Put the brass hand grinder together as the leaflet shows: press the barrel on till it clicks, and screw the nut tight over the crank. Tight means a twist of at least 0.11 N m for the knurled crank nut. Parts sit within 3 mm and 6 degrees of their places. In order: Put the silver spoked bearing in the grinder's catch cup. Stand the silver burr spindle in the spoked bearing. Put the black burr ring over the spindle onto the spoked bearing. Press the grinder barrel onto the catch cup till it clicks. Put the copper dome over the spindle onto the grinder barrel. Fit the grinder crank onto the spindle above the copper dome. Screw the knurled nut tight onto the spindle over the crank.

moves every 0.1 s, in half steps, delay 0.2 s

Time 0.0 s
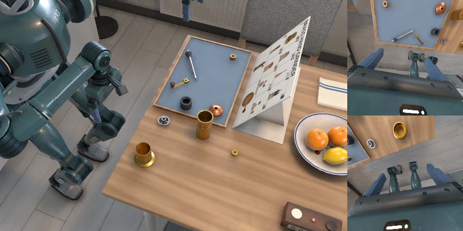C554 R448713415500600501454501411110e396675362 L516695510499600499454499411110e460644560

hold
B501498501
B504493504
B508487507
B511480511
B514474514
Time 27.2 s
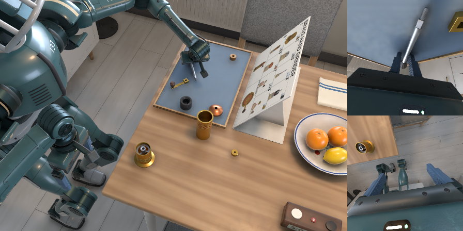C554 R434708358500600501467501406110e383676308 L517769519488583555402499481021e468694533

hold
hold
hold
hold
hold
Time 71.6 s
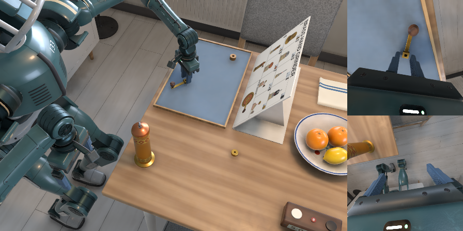C554 R434708358500600501467501406110e383676308 L511767491500600501449499586027e460690543

hold
hold
L500500500500500500480
hold
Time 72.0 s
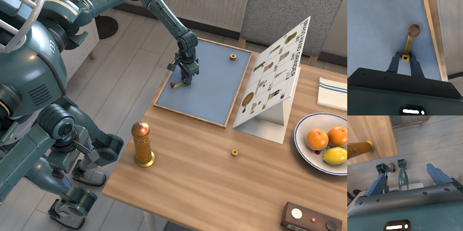C554 R434708358500600501467501406110e383676308 L511770491500600501449499586027e461691543

hold
hold
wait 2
L500478500
L500456500
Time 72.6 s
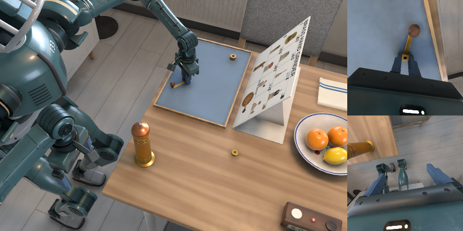C554 R434708358500600501467501406110e383676308 L511770491500600501449499586017e461691543

L500440500
L500442500e493478505
L500456500
L500476500
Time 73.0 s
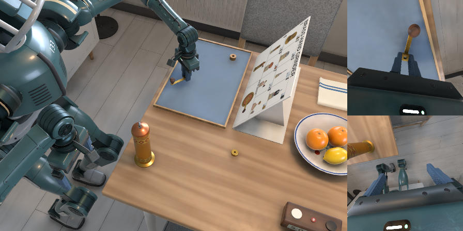C554 R434708358500600501467501406110e383676308 L511762491500600501449500586017e460689544

hold
L500498500
hold
hold
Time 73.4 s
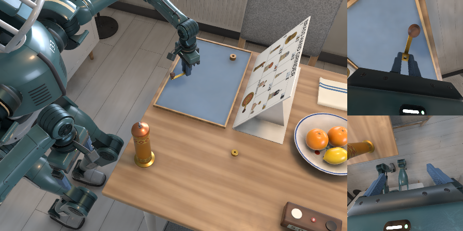C554 R434708358500600501467501406110e383676308 L511756492500600501449499586017e459687545

L494490485500498500500
L486480466500494500500
L476464445500490500500
L468454428500488502500
L463444415500486502500
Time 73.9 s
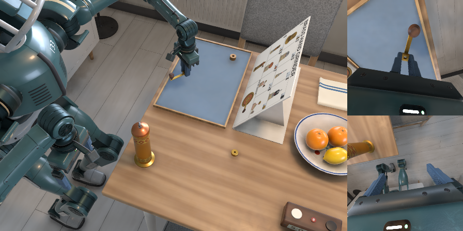C554 R434708358500600501467501406110e383676308 L509754488500600501448499585017e460686544

L462440411500486500500e531468455
L460434409500484500500
L462428411500484502500
L464426413500484502500
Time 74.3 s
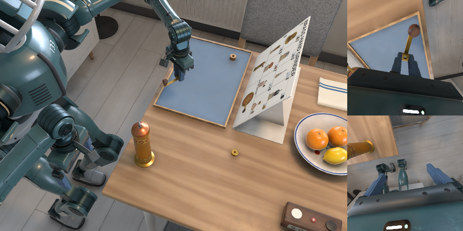C554 R434708358500600501467501406110e383676308 L503745474500600501441499581017e465682537

L463424417500484500500
L465420420500482500500e519452436
L465418420500482502500e516448431
L463426415500482502500e512450427
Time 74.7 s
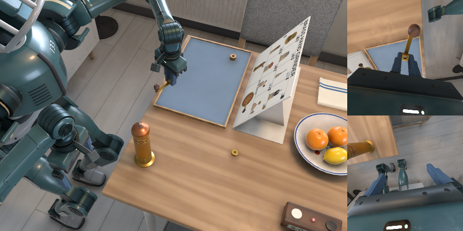C554 R434708358500600501467501406110e383676308 L495730455500600501432499573017e471674525

L462436411500484500500
L460454409500484500500
L460470409500486500500
L460490409500488500500e502480416
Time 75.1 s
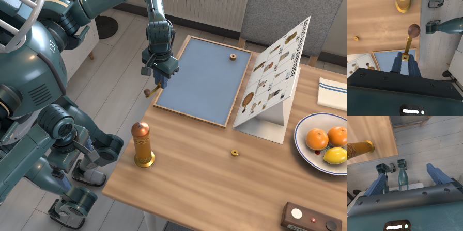C554 R434708358500600501467501406110e383676308 L487712435499600502422498562017e474664509

L460506409498488500500e499488417
L461516415498490500500e497494421
L464518424498490502500e494498427
L472516443
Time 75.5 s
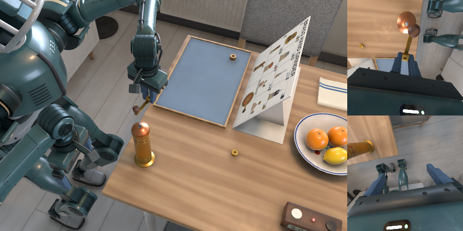C554 R434708358500600501467501406110e383676308 L478709416499600502416498554017e475659491

L482510462500496500500
L490506479
L495504489
L498502496498498500500
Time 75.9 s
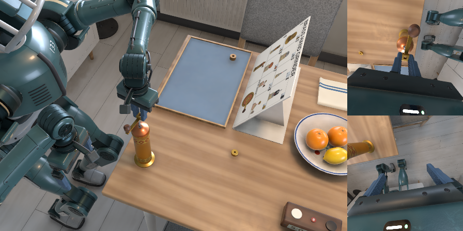C554 R434708358500600501467501406110e383676308 L472712403499600502413498550017e474659478

hold
hold
hold
hold
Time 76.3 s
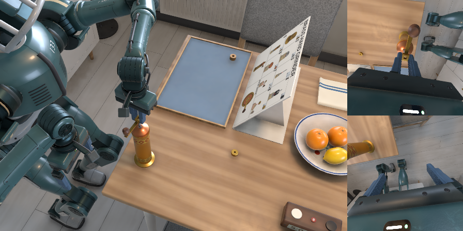C554 R434708358500600501467501406110e383676308 L472712401499600501413499549017e474660477

L500510500
L500518498500498500500
L500522498
L500518500
L500516502
L500516500
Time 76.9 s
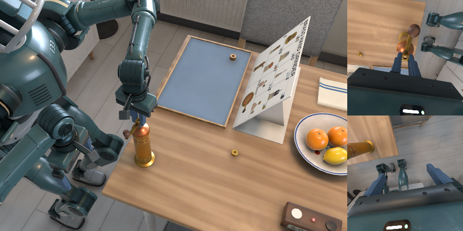C554 R434708358500600501467501406110e383676308 L472715401499600501412499548017e474661477

L500516500
L500516500
L500512500
L500510500
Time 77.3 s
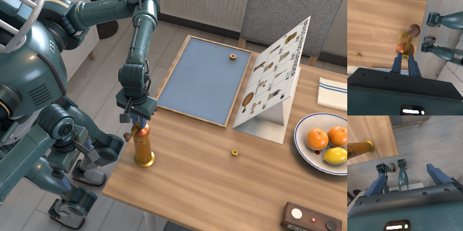C554 R434708358500600501467501406110e383676308 L472718401499600501412499548017e475663477

L500506500
hold
hold
L500502500500500500515
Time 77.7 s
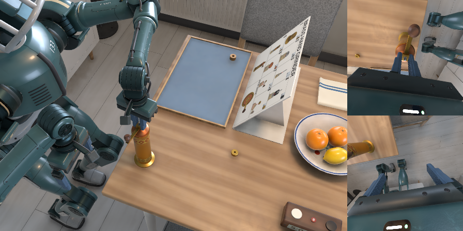C554 R434708358500600501467501406110e383676308 L472721401499600501412499548017e475664477

L500502500500500500513
hold
hold
hold
hold
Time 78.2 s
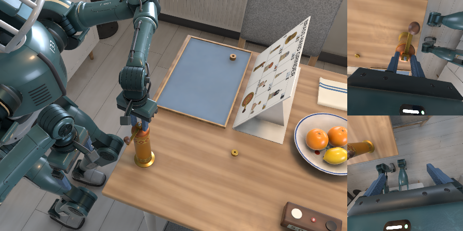C554 R434708358500600501467501406110e383676308 L472721401499600501412499548030e475664477

L500482500
L500462500e492478501
L500442500e488468501
L500432500e488470503
L500436500e488474501
